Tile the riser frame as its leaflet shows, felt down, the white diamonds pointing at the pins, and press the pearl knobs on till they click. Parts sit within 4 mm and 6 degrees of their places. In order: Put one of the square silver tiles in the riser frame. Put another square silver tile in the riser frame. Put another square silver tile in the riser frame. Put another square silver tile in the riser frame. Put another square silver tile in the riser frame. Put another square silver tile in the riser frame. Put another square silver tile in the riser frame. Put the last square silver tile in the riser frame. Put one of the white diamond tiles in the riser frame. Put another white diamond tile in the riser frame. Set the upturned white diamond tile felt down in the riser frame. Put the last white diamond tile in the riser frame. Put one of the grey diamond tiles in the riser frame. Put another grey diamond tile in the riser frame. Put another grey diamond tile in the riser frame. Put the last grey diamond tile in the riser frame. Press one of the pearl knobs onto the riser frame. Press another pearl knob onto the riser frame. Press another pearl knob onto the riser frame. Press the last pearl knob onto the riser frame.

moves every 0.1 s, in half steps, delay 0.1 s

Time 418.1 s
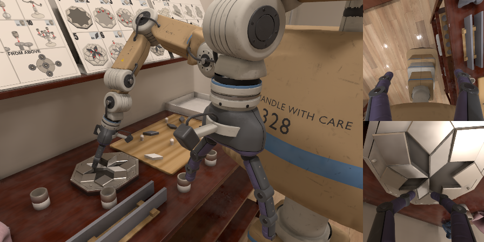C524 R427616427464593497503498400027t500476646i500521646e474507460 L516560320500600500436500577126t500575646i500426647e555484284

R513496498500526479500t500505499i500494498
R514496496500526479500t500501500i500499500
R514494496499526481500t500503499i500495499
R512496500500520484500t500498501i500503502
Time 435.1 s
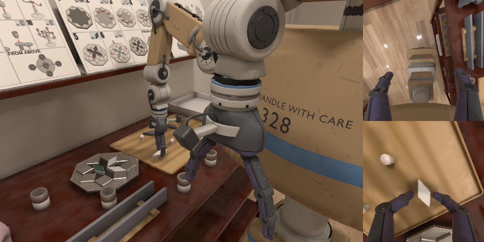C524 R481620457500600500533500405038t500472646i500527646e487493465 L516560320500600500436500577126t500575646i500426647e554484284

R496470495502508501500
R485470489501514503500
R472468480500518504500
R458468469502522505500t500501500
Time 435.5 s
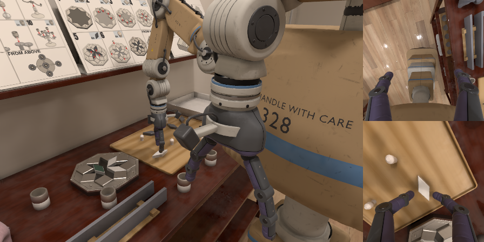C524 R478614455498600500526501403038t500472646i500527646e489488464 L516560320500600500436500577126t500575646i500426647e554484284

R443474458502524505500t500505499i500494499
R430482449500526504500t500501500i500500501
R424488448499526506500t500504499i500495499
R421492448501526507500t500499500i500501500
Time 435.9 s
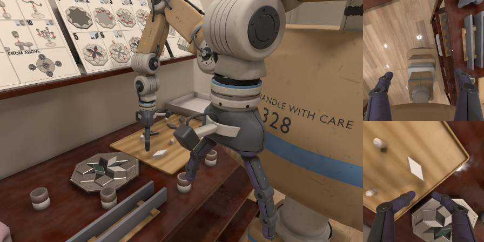C524 R467610447495600501511502401033t500475646i500524646e487488462 L516560320500600500436500577126t500575646i500426647e554484284

R420496446501526507500
R421496444501526507500
R420498443501526507500
R419500445501524507500e458582490
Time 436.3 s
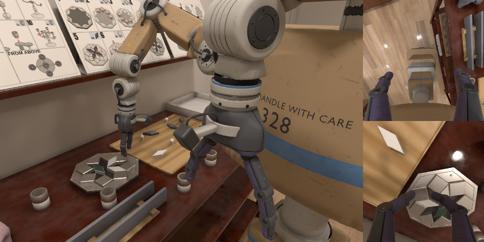C524 R448610435491600503490502401034t500474646i500525646e478500461 L516560320500600500436500577126t500575646i500426647e554484284

R425502450498524508500
R438502460498524508500
R456502473499520506500e491648500
R477506484500514504500e494612490
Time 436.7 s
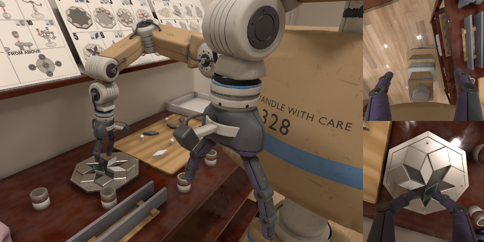C524 R432611425488599504472500404034t500474646i500525646e473524460 L516560320500600500436500577126t500575646i500426647e555484284

R489510487e492554486
R498514495
R503514499502500501500
R502510501e498504496
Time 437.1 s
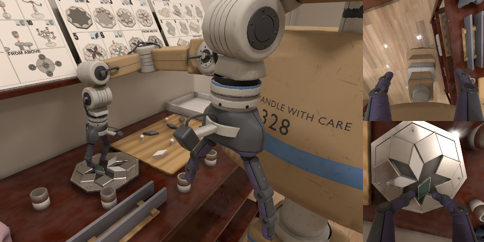C524 R429614423487599504468500405034t500474646i500525646e472530459 L516560320500600500436500577126t500575646i500426647e555484284

R503506499
R503500499
hold
hold
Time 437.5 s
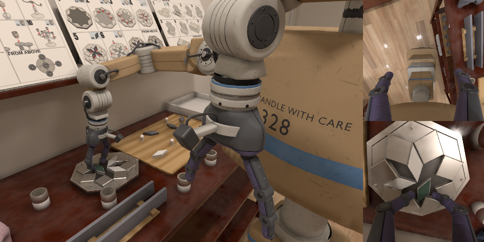C524 R429616423487599504468500405034t500474646i500525646e471531458 L516560320500600500436500577126t500575646i500426647e555484284

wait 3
R502498504
R503500506
R503502506
R504504505
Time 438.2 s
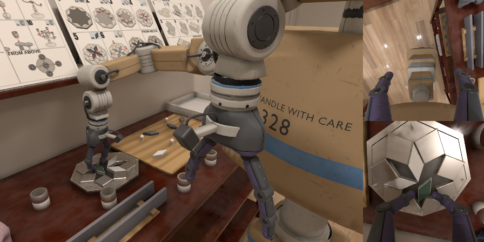C524 R429616424487599504468500405034t500474646i500525646e472530459 L516560320500600500436500577126t500575646i500426647e555484284

R502504501
R503504499
R504502500
R506498506
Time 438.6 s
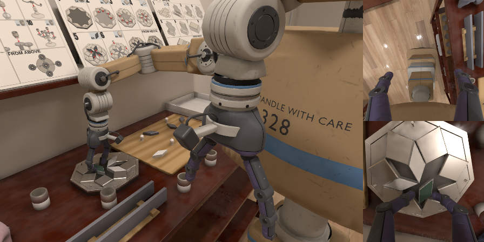C524 R429618424487599504468500405034t500474646i500525646e472531459 L516560320500600500436500577126t500575646i500426647e555484284

R506496506
R506496506
R505496507
R505496507
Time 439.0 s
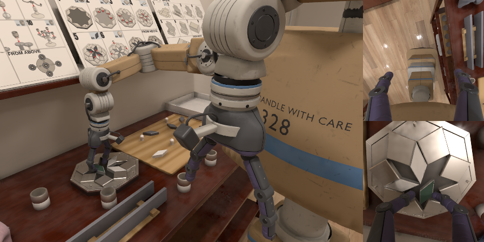C524 R430618425487599504468500405035t500474646i500526646e472529459 L516560320500600500436500577126t500575646i500426647e555484284

hold
R505496503
hold
Ri500499500
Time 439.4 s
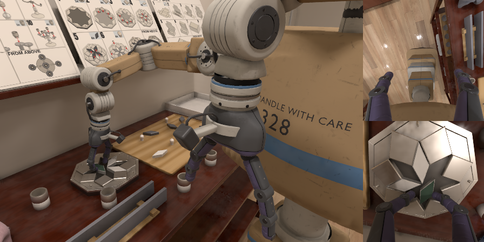C524 R430618426487599504468500405035t500474646i500526646e472527460 L516560320500600500436500577126t500575646i500426647e555484284

Ri500499501
Ri500498501
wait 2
R502498497500496500500
R501498494500494500500i500497499
R501498494t500503499i500493498
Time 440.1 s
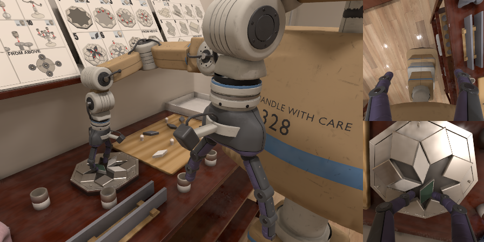C524 R430618426487599504470500405034t500474646i500525647e472528460 L516560320500600500436500577126t500575646i500426647e555484284

R501498494t500506499i500489497
R503498495t500506498i500490497
R504500498t500499501i500504501
R503502499i500508502
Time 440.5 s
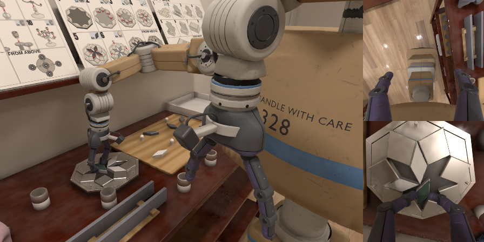C524 R430618425487599504471500404021t500479645i500517645e472530459 L516560320500600500436500577126t500575646i500426647e555484284

R503504499i500509502
R503504499i500504501
R503502499i500501500
R504500500i500499500
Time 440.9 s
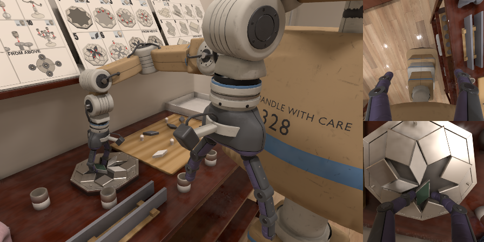C524 R430619425487599504471500404031t500476646i500524647e472531459 L516560320500600500436500577126t500575646i500426647e555484284

hold
hold
hold
hold
R504496500502494501500
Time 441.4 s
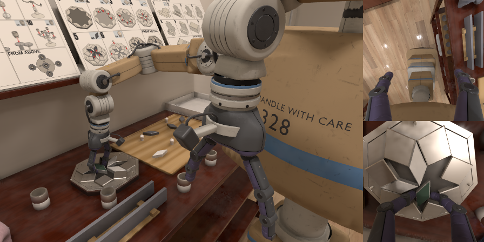C524 R430620425487599504471500404030t500476646i500522646e472531459 L516560320500600500436500577126t500575646i500426647e555484284

R504496500502488501500
R504498500500490500500
Ri500502500
hold
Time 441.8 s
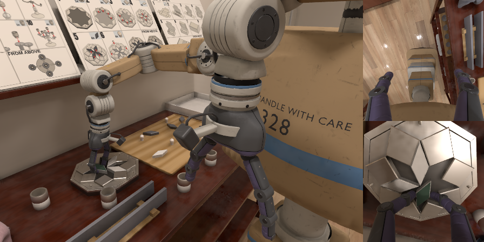C524 R430620425486599503476500403029t500476646i500522646e472530459 L516560320500600500436500577126t500575646i500426647e555484284

Ri500503501
Rt500505500i500497501
hold
Rt500505500i500495500
Rt500502499i500496499
Rt500506498i500491497
Rt500507497i500490496
Rt500508497i500489496
hold
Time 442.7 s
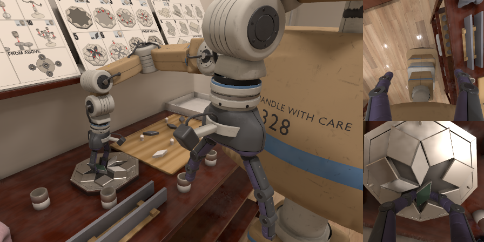C524 R430620425486599504476500403024t500479646i500520646e472530459 L516560320500600500436500577126t500575646i500426647e555484284

hold
R502492501
R502490501
R502486501
R504482500
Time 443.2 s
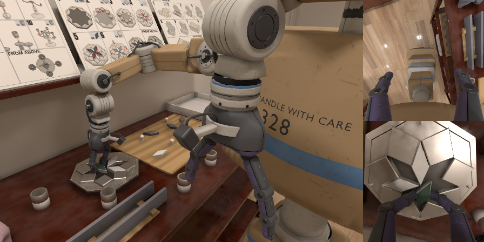C524 R430619425487599504476500403024t500479646i500520646e472529459 L516560320500600500436500577126t500575646i500426647e555484284

R504476500
R503474502
R508476507502494501500
R517480514503488499500
